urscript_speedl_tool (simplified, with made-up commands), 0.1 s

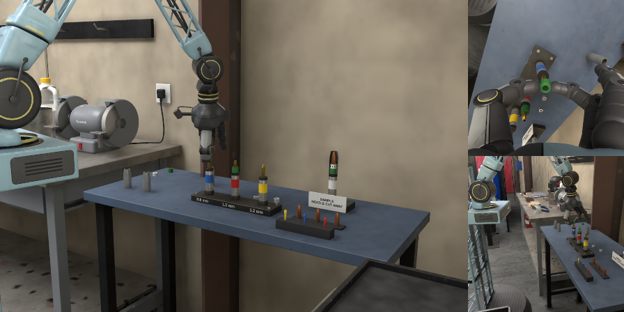R -74 313 1472, 0 99 17, 11 -17 98, 14, tips 0 -21 157, 30 95 176, 0 17 159, -30 108 170. Camera 449, 0 20 98, 100 0 0

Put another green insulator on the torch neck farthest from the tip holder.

speedl(in_tool([0.002, 0.012, 0.009, 0.18, -0.07, 0.00]), a=5)
rq_move(255)
set_thumb([0.000, 0.000, 0.000])
set_index([0.000, 0.000, 0.000])
set_middle([0.000, 0.000, 0.000])
set_ring([0.000, 0.000, 0.000])
